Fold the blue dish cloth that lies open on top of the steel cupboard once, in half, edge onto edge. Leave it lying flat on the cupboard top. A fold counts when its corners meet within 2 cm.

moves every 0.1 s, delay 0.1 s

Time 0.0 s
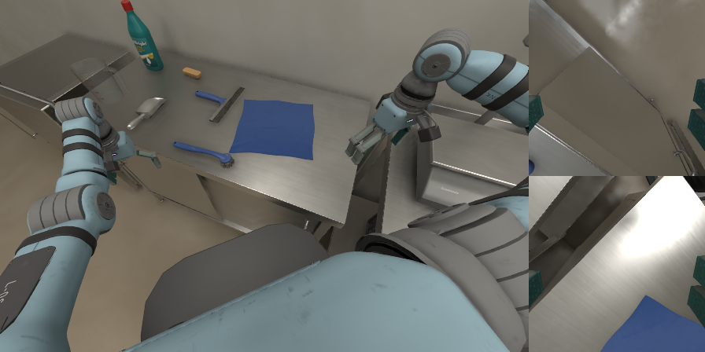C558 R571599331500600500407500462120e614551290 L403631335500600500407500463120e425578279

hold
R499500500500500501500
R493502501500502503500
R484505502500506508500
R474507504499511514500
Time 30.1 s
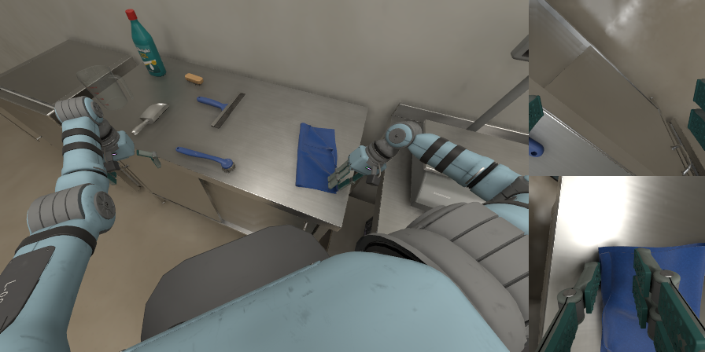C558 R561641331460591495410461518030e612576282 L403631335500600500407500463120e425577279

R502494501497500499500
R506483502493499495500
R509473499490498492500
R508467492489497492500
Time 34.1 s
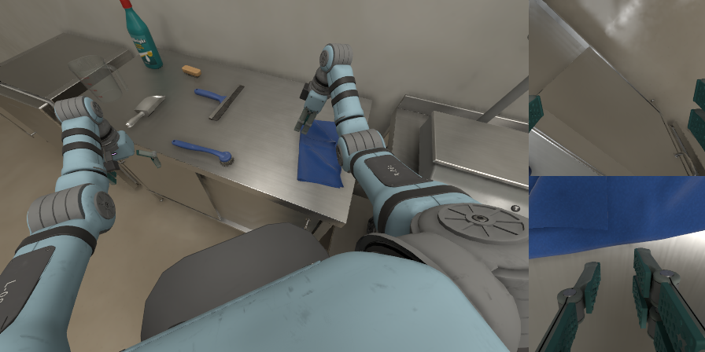C558 R535622379482598506467500406029e554586319 L403631335500600500407500463120e425577279

hold
hold
R511509501498501498497
R521517502496502497497
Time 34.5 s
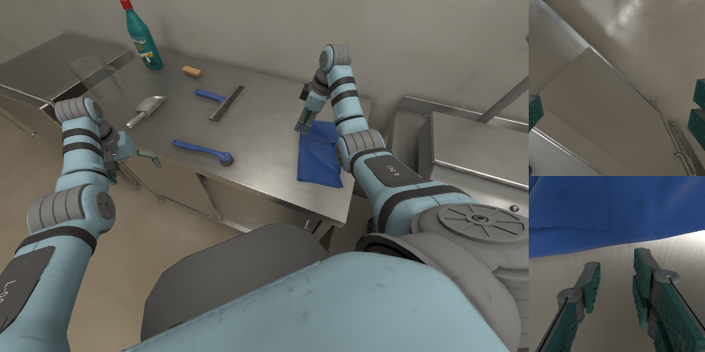C558 R537624379483599505466499406030e555586319 L403631335500600500407500463120e425577279

R525520502495502496500
R524519502496501495500
R515517502498501496500
R505514501
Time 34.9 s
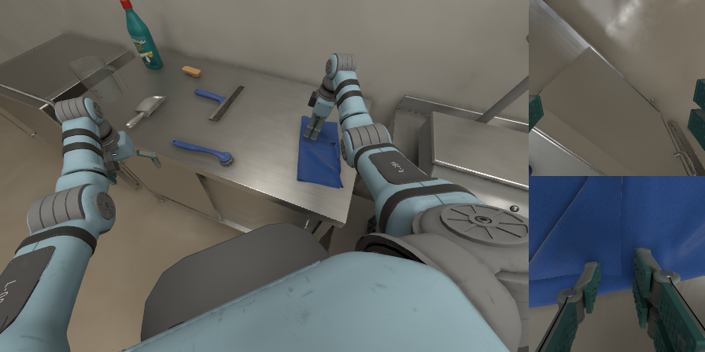C558 R546632380488599498464494407026e556583321 L402631335500600500407500463120e425578279

R500509500
R500506500
R500503500500500500500
hold
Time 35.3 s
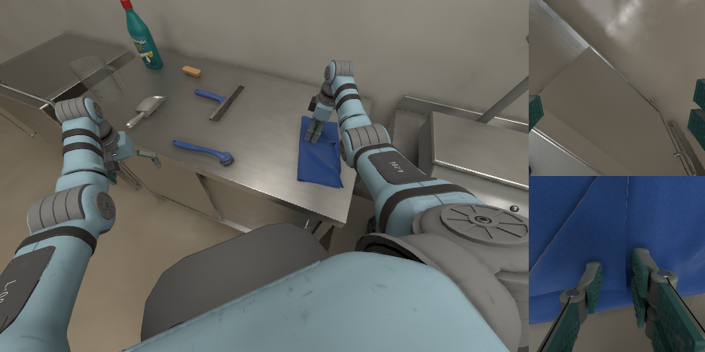C558 R546635380489599499464495407027e556583321 L403631335500600500407500463120e425578279

hold
R500501500500500500490
R500501500500500500490
R500500500500500500490
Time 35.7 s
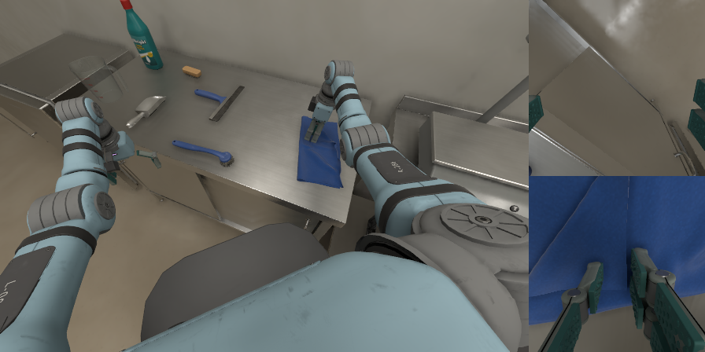C558 R546635380489599499464495407016e556583321 L403631335500600500407500463120e425577279

R500500499500500500492
R500500499500500500493
hold
R501500500500500500495
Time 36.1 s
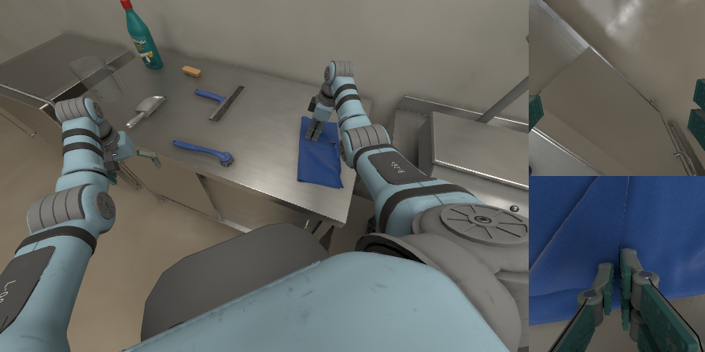C558 R546635380489599499464495407005e556584320 L403631335500600500407500463120e425577279

hold
hold
hold
hold
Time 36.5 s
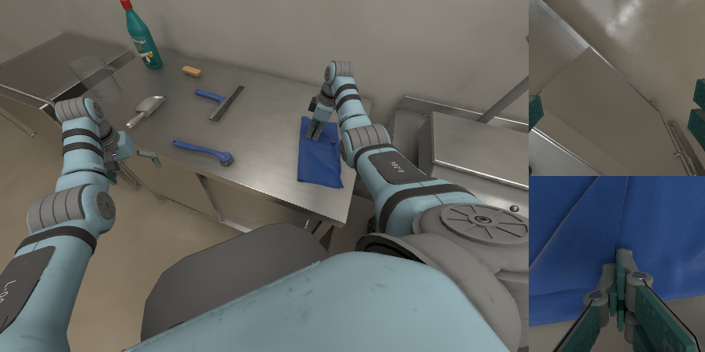C558 R546636380489599499464495407000e556584321 L403631335500600500407500463120e425577279

hold
hold
hold
hold
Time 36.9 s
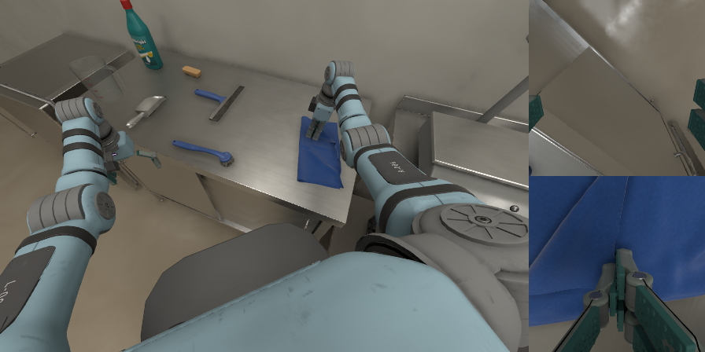C558 R546636380489599499464495407000e556584321 L403631335500600500407500463120e425577279

hold
R500498500500501500500
R501494500499504500500
R501489501499508500500
